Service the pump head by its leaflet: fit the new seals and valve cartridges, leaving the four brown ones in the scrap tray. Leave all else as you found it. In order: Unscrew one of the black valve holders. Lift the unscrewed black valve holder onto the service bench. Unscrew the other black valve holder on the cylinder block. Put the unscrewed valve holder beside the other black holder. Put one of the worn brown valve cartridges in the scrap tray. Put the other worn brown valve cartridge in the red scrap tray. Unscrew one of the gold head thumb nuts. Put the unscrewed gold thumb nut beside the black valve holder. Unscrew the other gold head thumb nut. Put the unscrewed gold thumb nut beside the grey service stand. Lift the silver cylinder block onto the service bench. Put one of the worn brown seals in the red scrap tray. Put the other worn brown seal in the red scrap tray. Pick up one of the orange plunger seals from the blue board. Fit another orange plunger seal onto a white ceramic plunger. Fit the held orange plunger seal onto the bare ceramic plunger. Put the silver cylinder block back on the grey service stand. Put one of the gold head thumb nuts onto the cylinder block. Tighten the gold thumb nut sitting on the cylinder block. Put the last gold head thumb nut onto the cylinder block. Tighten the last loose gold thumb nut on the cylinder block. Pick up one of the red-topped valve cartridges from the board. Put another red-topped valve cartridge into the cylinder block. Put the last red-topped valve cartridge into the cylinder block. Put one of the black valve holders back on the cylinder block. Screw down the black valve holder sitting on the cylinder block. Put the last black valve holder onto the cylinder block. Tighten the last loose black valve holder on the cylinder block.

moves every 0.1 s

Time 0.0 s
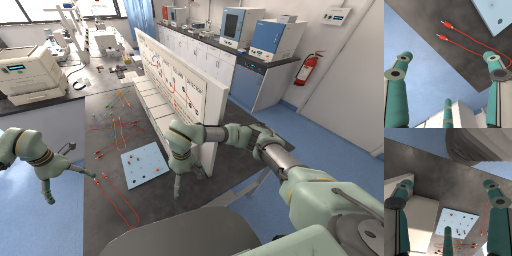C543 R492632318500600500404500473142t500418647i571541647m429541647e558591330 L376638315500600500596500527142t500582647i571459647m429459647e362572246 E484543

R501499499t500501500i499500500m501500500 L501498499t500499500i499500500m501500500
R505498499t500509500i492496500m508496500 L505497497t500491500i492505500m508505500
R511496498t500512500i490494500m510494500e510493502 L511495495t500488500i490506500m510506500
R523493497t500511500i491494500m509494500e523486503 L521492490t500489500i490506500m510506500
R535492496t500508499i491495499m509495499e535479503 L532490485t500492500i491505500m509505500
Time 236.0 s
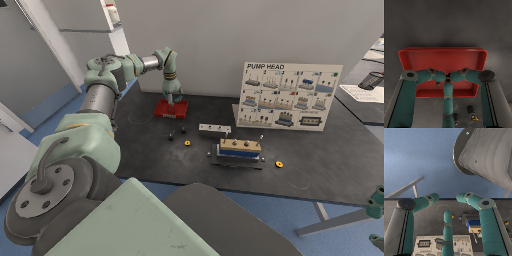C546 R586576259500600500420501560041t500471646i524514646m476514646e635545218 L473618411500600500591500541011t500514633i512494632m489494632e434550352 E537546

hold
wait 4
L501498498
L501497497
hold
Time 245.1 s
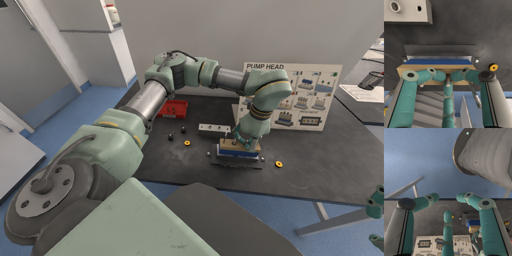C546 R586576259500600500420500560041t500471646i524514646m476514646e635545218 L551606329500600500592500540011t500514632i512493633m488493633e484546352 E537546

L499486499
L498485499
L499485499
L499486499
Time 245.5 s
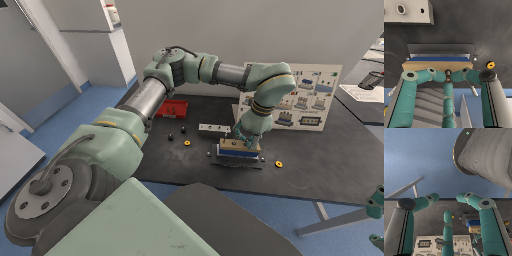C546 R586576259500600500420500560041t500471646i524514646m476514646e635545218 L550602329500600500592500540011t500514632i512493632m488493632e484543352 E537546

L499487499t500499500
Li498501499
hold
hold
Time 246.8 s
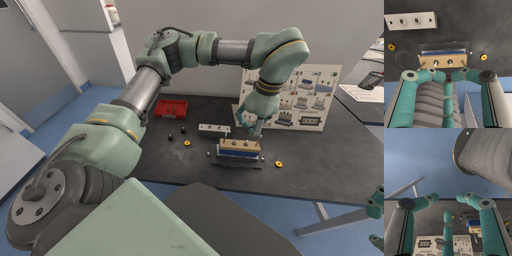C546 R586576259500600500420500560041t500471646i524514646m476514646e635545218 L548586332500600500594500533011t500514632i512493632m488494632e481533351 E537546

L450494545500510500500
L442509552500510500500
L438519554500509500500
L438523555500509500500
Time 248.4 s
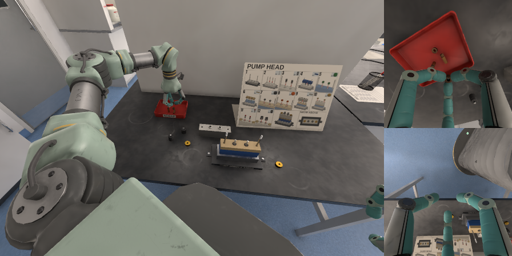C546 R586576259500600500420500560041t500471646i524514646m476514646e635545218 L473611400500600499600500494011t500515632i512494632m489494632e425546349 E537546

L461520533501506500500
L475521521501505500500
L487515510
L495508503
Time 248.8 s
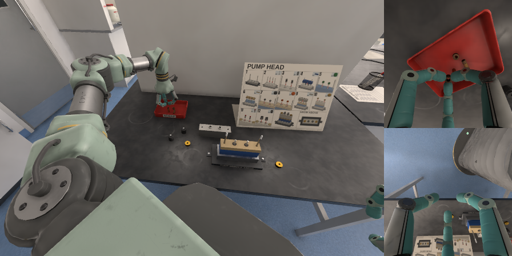C546 R586576259500600500420501560041t500471646i524514646m476514646e635545218 L465618407500600500599500489011t500515632i512494632m489494632e426549349 E537546

hold
Lm501501500
hold
hold
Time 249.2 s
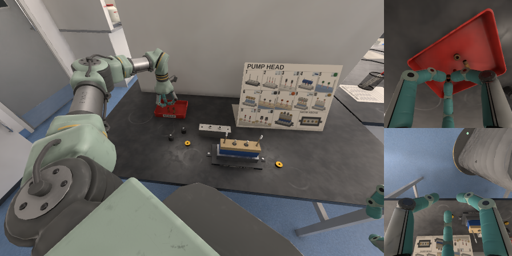C546 R586576259500600500420501560041t500471646i524514646m476514646e635545218 L464618408500600500599500488011t500515632i512494632m488494633e426549349 E537546

hold
hold
L502498498
hold
hold
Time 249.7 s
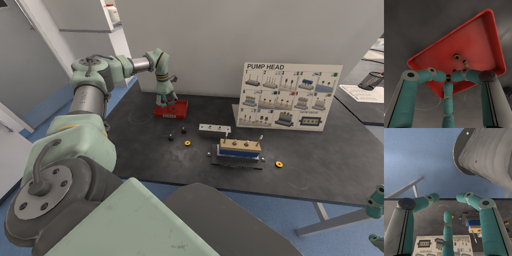C546 R586576259500600500420501560041t500471646i524514646m476514646e635545218 L465618408500600500599500489011t500515632i512494632m488494633e426549349 E537546

L501498498
hold
hold
L500501500
L500505501
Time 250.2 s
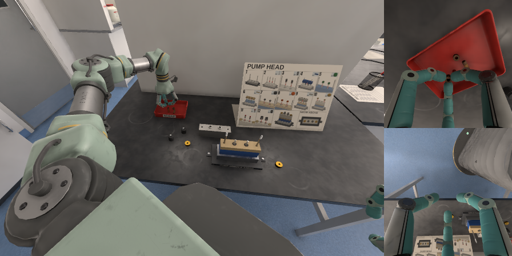C546 R586576259500600500420501560041t500471646i524514646m476514646e635545218 L465619408500600500599500489011t500515632i512494632m488494633e426549349 E537546

L500510501
L500513500
L500514499
L500514499
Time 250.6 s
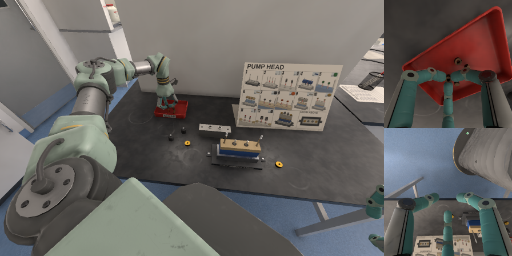C546 R586576259500600500420501560041t500471646i524514646m476514646e635545218 L465623408500600500599500489011t500515632i512494632m488494633e427551350 E537546

L500511498
L500509498
hold
hold
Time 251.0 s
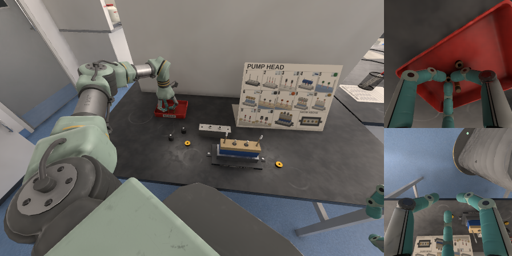C546 R586576259500600500420501560041t500471646i524514646m476514646e635545218 L465627408500600500599500489011t500515632i512494632m488494633e427553350 E537546

hold
hold
Li499500499m501501499
Lt500499500i499500500m501500500
Lt500502500i501499500m499499500
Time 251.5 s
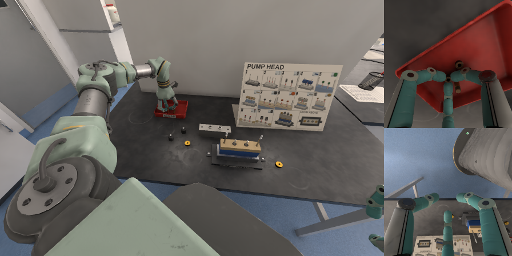C546 R586576259500600500420501560041t500471646i524514646m476514646e635545218 L465627408500600500599500489012t500515632i512494632m488494633e427553350 E537546

Lt500503500i503499500m497498500
Lt500505500i504498500m496498500
Lt500505500i506497500m494497500
hold
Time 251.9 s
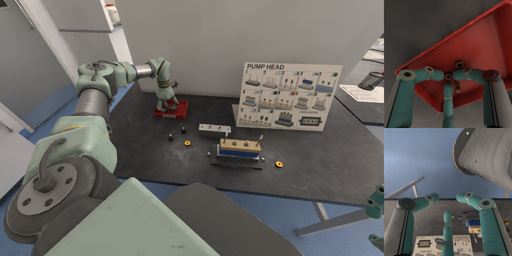C546 R586576259500600500420501560041t500471646i524514646m476514646e635545218 L465627408500600500599500489022t500520633i516491632m484491633e427553350 E537546

Li503498500m497498500
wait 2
L500494498
L500486498500499500500
L502476493500495500500
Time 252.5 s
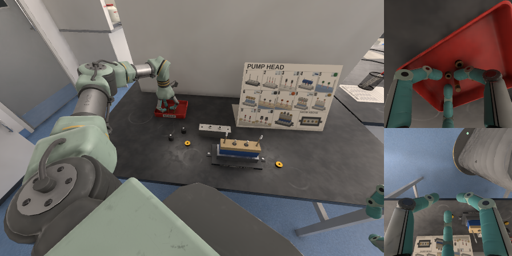C546 R586576259500600499420501560041t500471646i524514646m476514646e635545218 L465626408500600500599500489026t500521632i518490633m482490633e427553350 E537546

L506467484500489500500
L513463469500483500500
L522463453500478500500
L528464440500475500500
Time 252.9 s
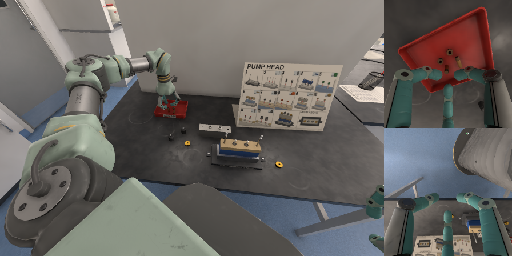C546 R586576259500600499420501560041t500471646i524514646m476514646e635545218 L468615401500600500600500504026t500521632i518490633m482490633e422548347 E537546

L530464432500474500500
L530463429500473500500
L529463429500472500500
L529464429499472500500
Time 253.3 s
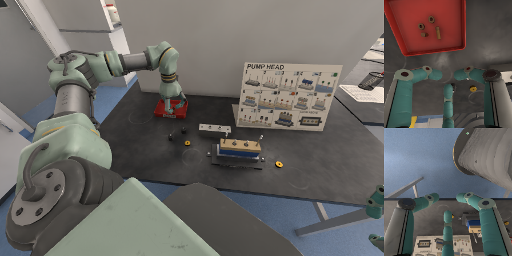C546 R586576259500600499420501560041t500471646i524514646m476514646e635545218 L478604379500600501594499533026t500521632i518490633m482490633e416545345 E537546

L530465429499472500500
L531465429499472500500
L533465430499472500500e524484509
L534465429499472500500e530481511
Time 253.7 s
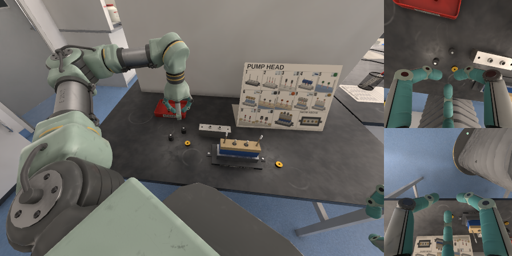C546 R586576259500600499420501560041t500471646i524514646m476514646e635545218 L486594360500600501582499558026t500521632i518490633m482490633e419542345 E537546

L533465428499472500500
L531465429499473500500
L529467433499474500500
L525471442499478500500
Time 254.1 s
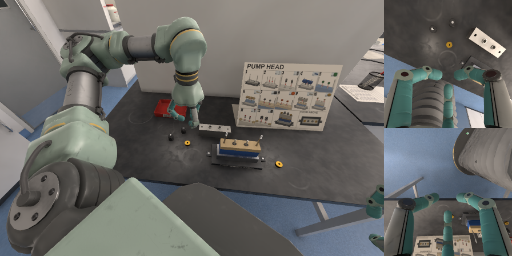C546 R586576259500600499420501560041t500471646i524514646m476514646e635545218 L498582335500600501558499582026t500521632i518490633m482490633e430535349 E537546

L521478453499482500500
L514485466499487500500
L508491480
L503496490499496500500
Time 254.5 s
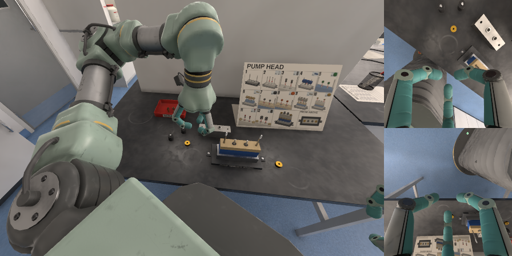C546 R586576259500600500420500560041t500471646i524514646m476514646e635545218 L503576323499600501543499590026t500521632i518490633m482490633e441531351 E537546

hold
hold
hold
hold
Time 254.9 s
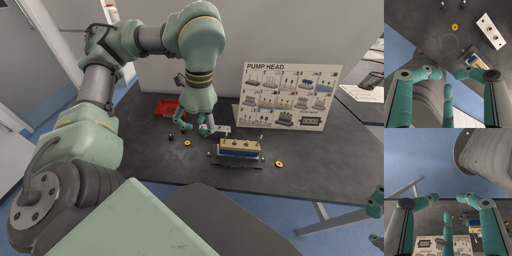C546 R586576259500600500420500560041t500471646i524514646m476514646e635545218 L504576322499600500542500591026t500521632i518490633m482490633e442531352 E537546

B498504500
B493510500
B488517499
B483524499
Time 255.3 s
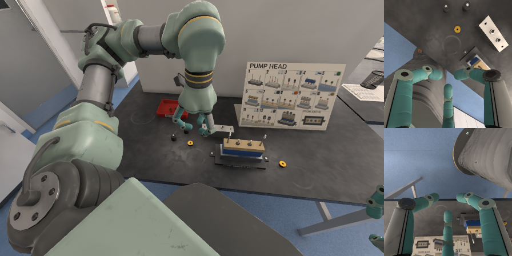C546 R585576259500600500420500560041t500471646i524514646m476514646e635545218 L503576322499600501542500591026t500521632i518490633m482490633e442531351 E537546

L495498500 B479531499
B475538499
B471543498
B468548498
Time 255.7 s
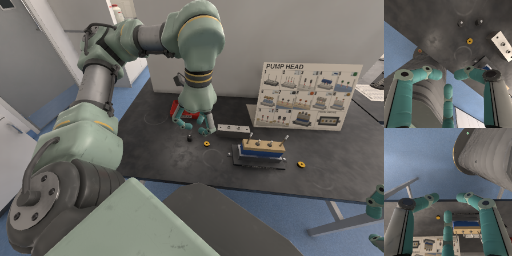C546 R586576259500600500420500560041t500471646i524514646m476514646e637545218 L503576322499600500542500591026t500521632i518490633m482490633e444531351 E537546

B465551498
B463555498
B461558497
B460559497
